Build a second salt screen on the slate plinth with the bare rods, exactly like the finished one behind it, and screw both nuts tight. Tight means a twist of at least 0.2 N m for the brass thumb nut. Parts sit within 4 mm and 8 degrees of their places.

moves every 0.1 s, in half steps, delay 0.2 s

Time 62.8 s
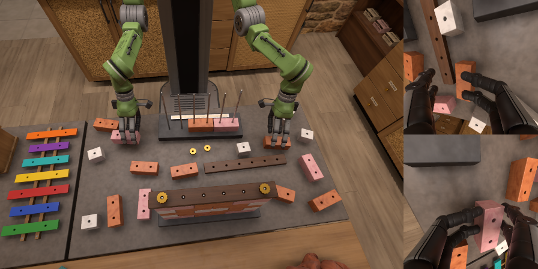C562 R438680356500594466498466406035t519513633i518564648m482562648r482510633e437631454 L576679355497594466505534594048t519490635i518426647m482426647r482491633e549627448

hold
hold
R501460503
R503422504499498502500
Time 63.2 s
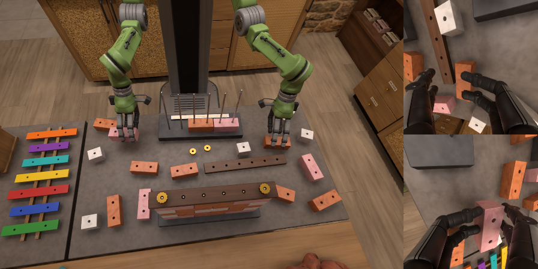C562 R438677356501594466498466406035t519513633i518564648m482562648r482510633e437631454 L576679355497594466505534594048t519490635i518426647m482426647r482491633e549627448

R503394504
R502388505499496502500
R504384505
R506388505499496502500e503464468
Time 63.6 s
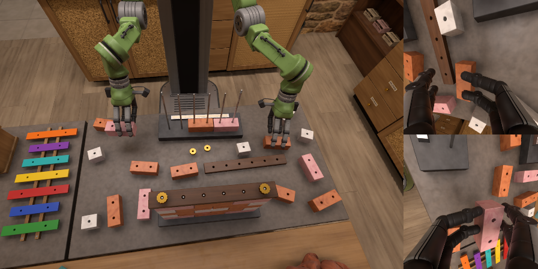C562 R439661356500594465499465406035t519513633i518564648m482562648r482510633e437625451 L576679355497594466505534594048t519490635i518426647m482426647r482491633e549627448

R515390506
R524390506501496503500
R540396510
R559410517
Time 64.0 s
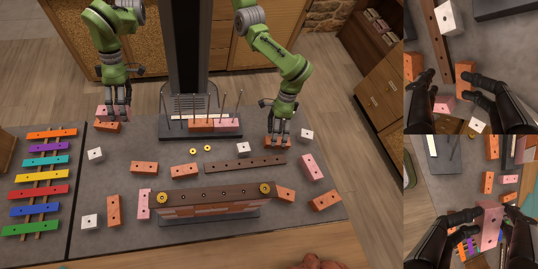C562 R441638357500594465502465406035t519513633i518564648m482562648r482510633e439616445 L576679355497594466505534594048t519490635i518426647m482426647r482491633e549627448

R579434526499496502500
R594458531501496503500
R601478535502496501500
R604490534502496501500
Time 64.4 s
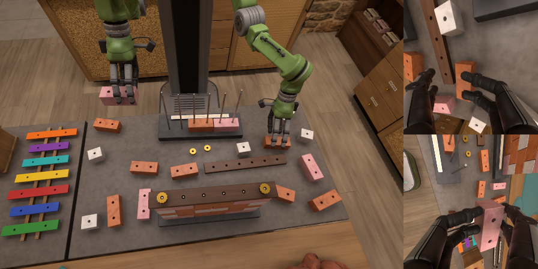C562 R455622361500594465505465406035t519513633i518564648m482562648r482510632e444607445 L576679355497594466505534594048t519490635i518426647m482426647r482491633e549628448

R599498531e536494505
R587502528500498500500e533498502
R561510521500496500500e523504503
R537516515e513510500 Le501498498
